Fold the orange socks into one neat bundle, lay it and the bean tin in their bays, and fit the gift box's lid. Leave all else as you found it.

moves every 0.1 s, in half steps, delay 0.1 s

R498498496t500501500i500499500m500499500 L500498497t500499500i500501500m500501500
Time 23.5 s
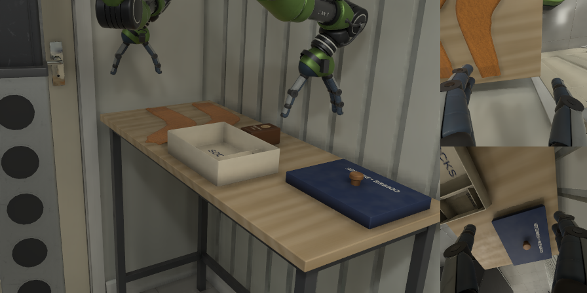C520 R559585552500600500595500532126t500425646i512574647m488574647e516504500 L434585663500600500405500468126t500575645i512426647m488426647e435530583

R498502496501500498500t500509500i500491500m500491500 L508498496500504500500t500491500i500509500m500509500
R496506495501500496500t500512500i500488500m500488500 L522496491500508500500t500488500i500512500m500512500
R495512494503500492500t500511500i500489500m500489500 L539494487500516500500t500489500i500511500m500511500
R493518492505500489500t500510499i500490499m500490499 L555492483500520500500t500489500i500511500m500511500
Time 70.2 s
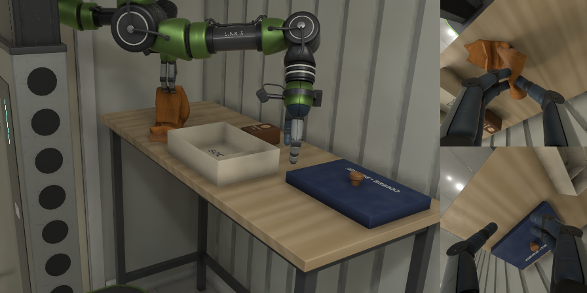C520 R540592501502598517510483598055t500464646i512535646m488536646e457534526 L464594633501600505516495599004t500510643i512488645m488489645e376530622

L496524511502504499500
L496516498502506499500
L495506486504508499500
L493500474506508498500
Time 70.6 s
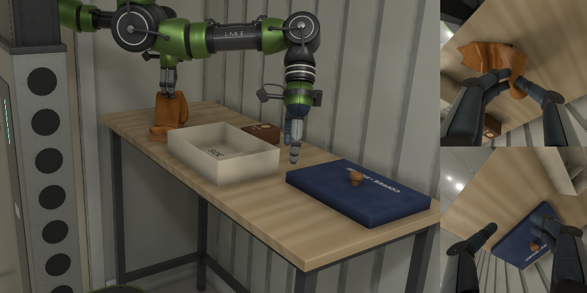C520 R540592501502598517510483598055t500464646i512535646m488536646e457534526 L464597634501600505518495598004t500510643i512488645m488489645e375530622

L492498467509508498500
L491498463509508498500
L492498457509508498500
L490500455509508498500
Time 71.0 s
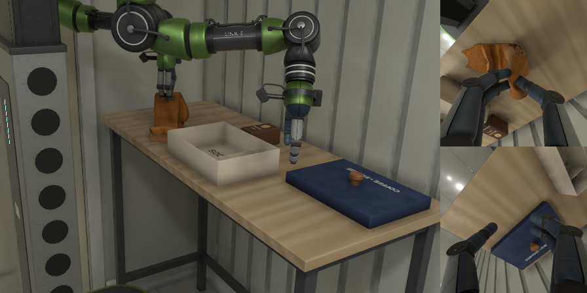C520 R540592501502598517510483598055t500464646i512535646m488536646e457534526 L463597629503599510523490597004t500510643i512488645m488489645e375530625

L492504454510508496500
L492508454513510497500
L492512454513510497500
L490514455513510497500
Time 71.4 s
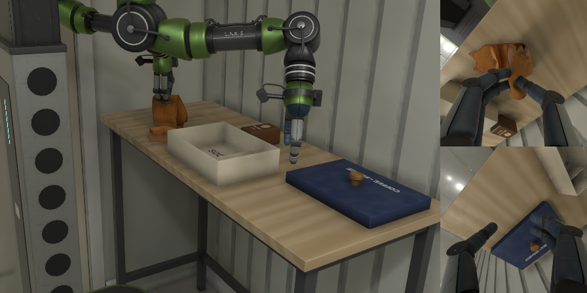C520 R540592501502598517510483598055t500464646i512535646m488536646e457534526 L462598620506598518528481594004t500510643i512488645m488489645e378530631

L489516457513510497500
L489522457512510495500
L489528460512510495500
L489532460512508495500
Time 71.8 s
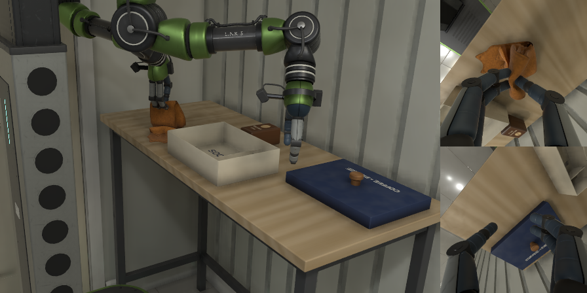C520 R540592501502598517510483598055t500464646i512535646m488536646e457534526 L460601614509597524532474591004t500510643i512488645m488489645e381531633

L490532461513508497500
L491532463513508497500
L493532464512508495500
L494532468510506496500
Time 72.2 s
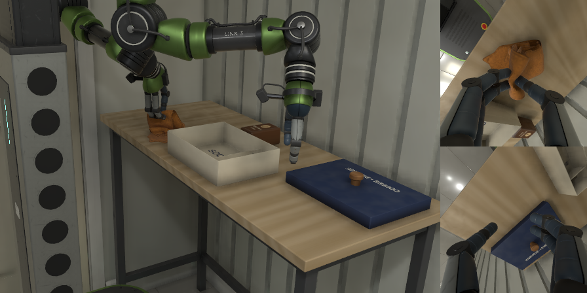C520 R540592501502598517510483598055t500464646i512535646m488536646e457534526 L459606608513594531536466587004t500510643i512488645m488489645e387532633

L495532473507506496500
L494532478507504496500
L496532480507504496500
L494528484506504498500
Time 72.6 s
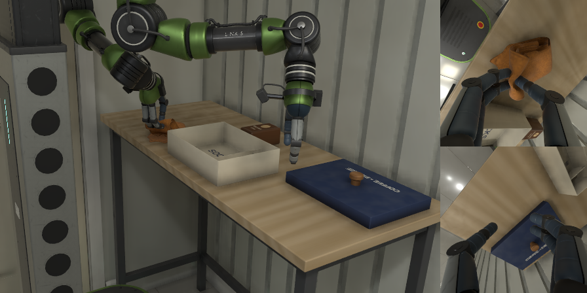C520 R540592501502598517510483598055t500464646i512535646m488536646e457534526 L459612603517592536538460584004t500510643i512488645m488489645e394533629

L495522486504504499500
L496514493
hold
hold
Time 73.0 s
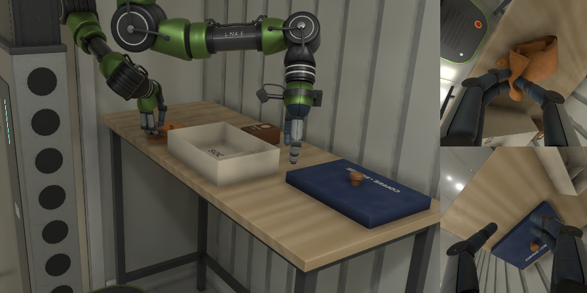C520 R540592501502598517510483598055t500464646i512535646m488536646e457534526 L458615601518591538539458582004t500510643i512488645m488489645e395533627

L497500500
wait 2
L497500497496500501500t500499500i500501500m500501500
L496500493491500502500t500506501i500495501m500494501
L494502487485500507500t500514502i500489501m500487501
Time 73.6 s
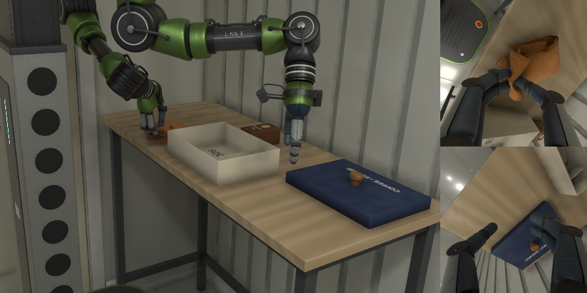C520 R540592501502598517510482598055t500464646i512535646m488536646e457534526 L458616601518591537539459583005t500510643i512488645m488489645e395533627

L493500482481500509500t500516502i500487501m500486501
L490500482478500511500
L490500479477500510500
L489500478477500510500
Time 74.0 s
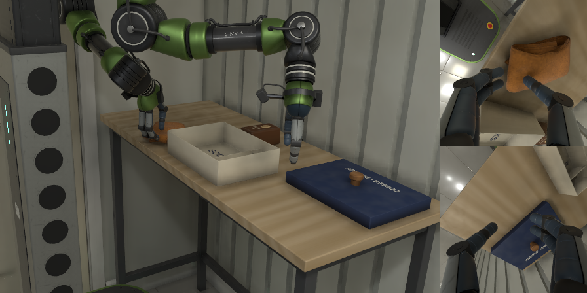C520 R540592501502598517510482598055t500464646i512535646m488536646e457534526 L457616597512596525541472587034t500526645i512475646m488475647e393533629

L489500475477500510500m500499500
L489500475478500511500
L487500476479500510500
L489500478481500509500
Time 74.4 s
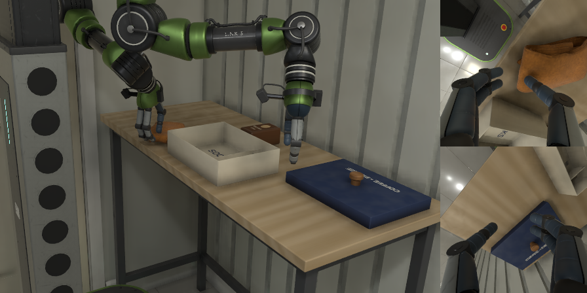C520 R540592501502598517510482598055t500464646i512535646m488536646e457534526 L455616593506599512542486590035t500527646i512474646m488474647e391533631

L491500481482500507500
L494498487
hold
hold
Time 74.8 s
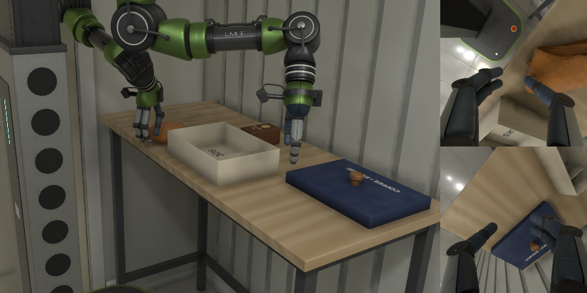C520 R540592501502598517510483598055t500464646i512535646m488536646e457534526 L454616590503600505543495590035t500527646i512474646m488474647e390533631

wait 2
L502484509496496501500t500508500i500492500m500492500
L504466517491490502500t500514500i500486500m500486500
L507450526488484505500t500513500
L506448534486480505500
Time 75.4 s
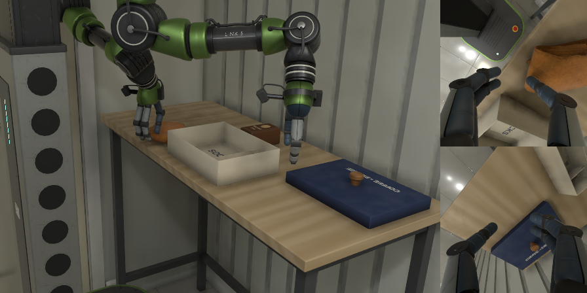C520 R540592501502598517510482598055t500464646i512535646m488536646e457534526 L455613591501600502540498592053t500536646i512466647m488466647e388532632

L511460549486476505500
L512476566486474505500
L517488581487470503500
L519496592489468502500
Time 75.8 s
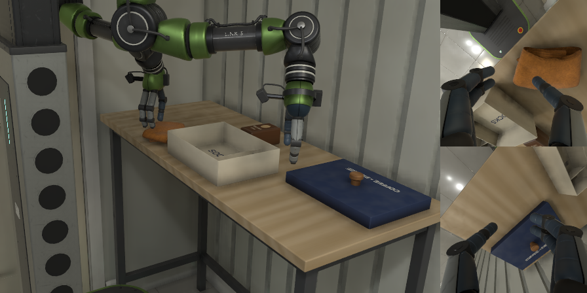C520 R540592501502598517510482598055t500464646i512535646m488536646e457534526 L456607598499600494529506596063t500541646i512461646m488461647e383531632

L520496599489468502500
L522498598489468502500
L520508586489470499500
L516524573489470499500
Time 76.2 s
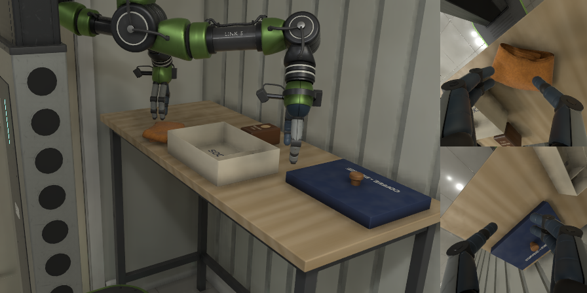C520 R540592501502598517510482598055t500464646i512535646m488536646e457534526 L460606614498599486510514598063t500541646i512461646m488461647e377531626

L514538559492474499500
L514542549493478498500
L508540530496486498500
L502534514
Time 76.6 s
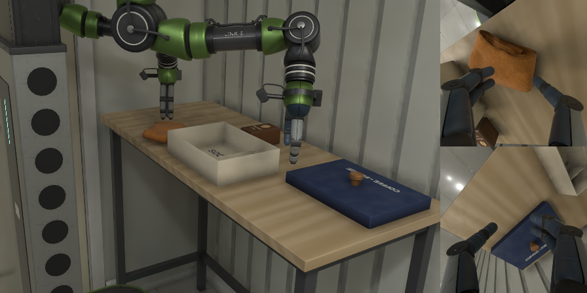C520 R540592501502598517510483598055t500464646i512535646m488536646e457534526 L463612626502598479494521597063t500541646i512461646m488461647e381532619

L498530504
L497528500
L497524500
L497518500
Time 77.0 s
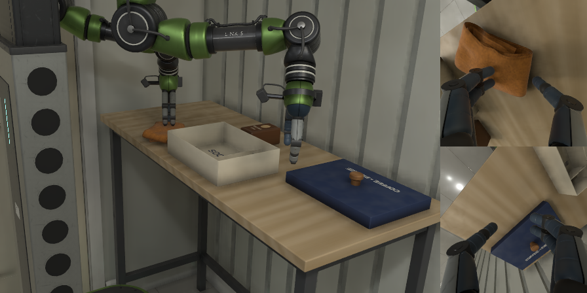C520 R540592501502598517510483598055t500464646i512535646m488536646e457534526 L463618627502598478492522597063t500541646i512461646m488461647e382532619

L497512500
hold
hold
hold
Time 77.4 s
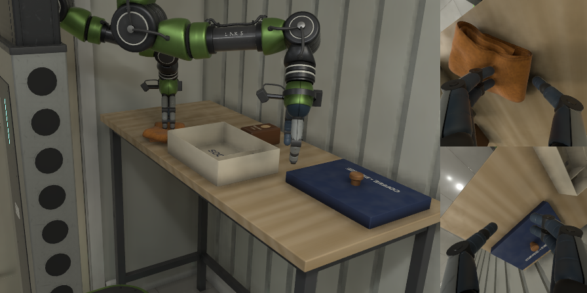C520 R540592501502598517510483598055t500464646i512535646m488536646e457534526 L463620627502598478492522597063t500541646i512460646m488461647e382532619

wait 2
Li500499501
Lt500496500i500504500m500504500
L499500498498500501500t500488500i500512500m500512500
L499500496497500500500t500488500m500512500
L500498494494500500500t500498500i500502500m500502500
L498498494t500494499i500505499m500505499
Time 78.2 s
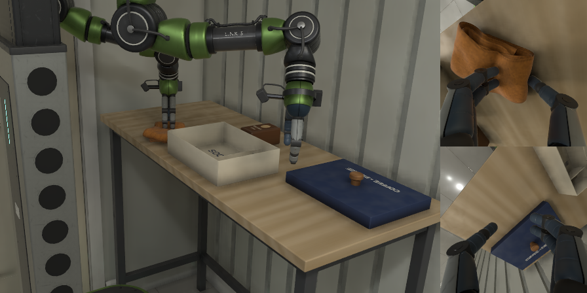C520 R540592501502598517510483598055t500464646i512535646m488536646e457534526 L463620626502597477492523597044t500531646i512469647m488470647e383532619

L498498494494500500500t500491498i500507499m500507499
L498500494494500500500
L499500493493500498500i500506499m500506499
L500500494493500498500t500496499i500505499m500505499
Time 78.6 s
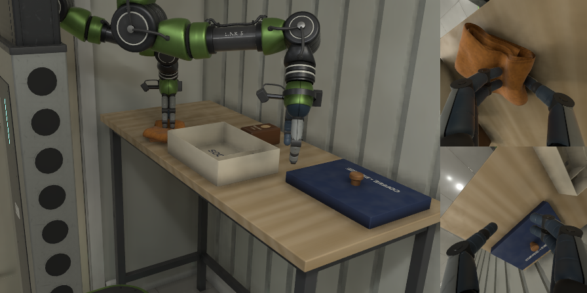C520 R540592501502598517510483598055t500464646i512535646m488536646e457534526 L463619625502597474492526596032t500523644i512474646m488475646e382532619

L498500494493500498500t500499500i500503500m500503500
L498500494492500499500t500500501
L498500494492500499500t500501501m500500501
L500500494492500499500t500501501
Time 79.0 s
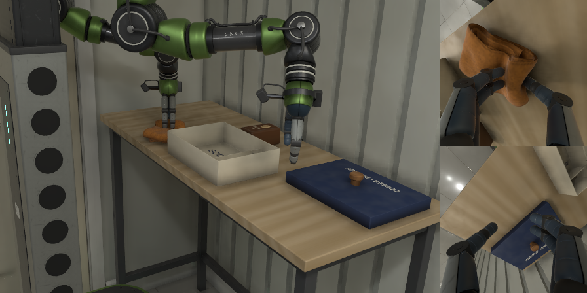C520 R540592501502598517510483598055t500464646i512535646m488536646e457534526 L463620624503595470492530595027t500522644i512477646m488478646e382532618

hold
Li500500501
L499500498
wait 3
L499498496506500500500t500497499i500502499m500502499
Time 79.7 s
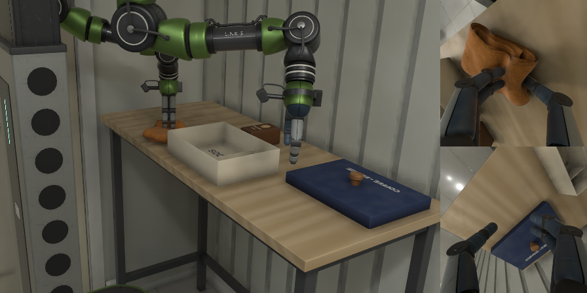C520 R540592501502598517510483598055t500464646i512535646m488536646e457534526 L464620623503594467492533594028t500523645i512478647m488478646e382532618

L499496493511500501500t500494499i500505499m500505499
L499494490517500501500t500493499
L498494491520500501500t500495499i500504499m500504499
L498494491520500501500t500496499i500504499m500504499
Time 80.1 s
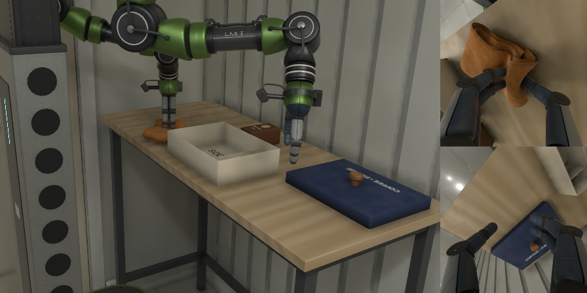C520 R540592501502598517510483598055t500464646i512535646m488536646e457534526 L464619622503596473492527596019t500517644i512481646m488482646e382532619

L498494491518500503500t500496499i500504499m500504499
L499494493518500503500
L499496493518500503500i500503500m500503500
L499496493520500501500t500498500i500503500m500503500
